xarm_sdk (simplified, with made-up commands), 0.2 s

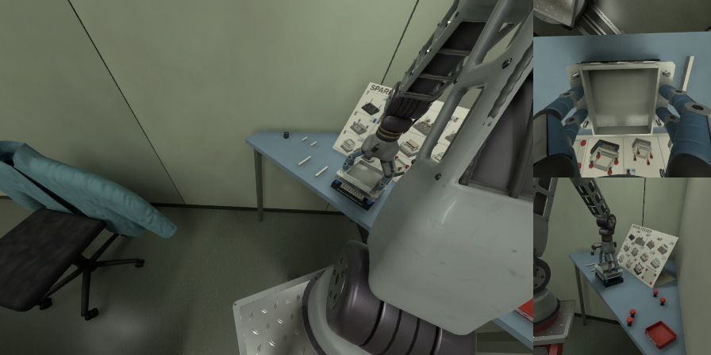R 615 -288 93, 0 0 -100, 91 40 0, 107, tips 19 -62 147, 18 61 147, -18 61 147, -18 -62 147. Base. Camera 307 166 527, 66 -21 -73, -30 -95 0
arm.set_servo_cartesian([614.5, -288.2, 92.8, 179.7, 0.1, 113.9])
arm.set_gripper_position(720)
arm.move_thumb(18.8, -61.9, 146.8)
arm.move_index(18.4, 60.8, 146.9)
arm.move_middle(-18.4, 60.7, 147.1)
arm.move_ring(-18.4, -62.0, 147.0)
base.move(0.0, 0.0, 0.0)

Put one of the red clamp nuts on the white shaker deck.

arm.set_servo_cartesian([613.6, -287.9, 110.7, 179.7, 0.1, 113.9])
arm.set_gripper_position(722)
arm.move_thumb(18.8, -61.9, 146.9)
arm.move_index(18.4, 61.2, 146.8)
arm.move_middle(-18.4, 61.0, 147.0)
arm.move_ring(-18.4, -61.7, 147.1)
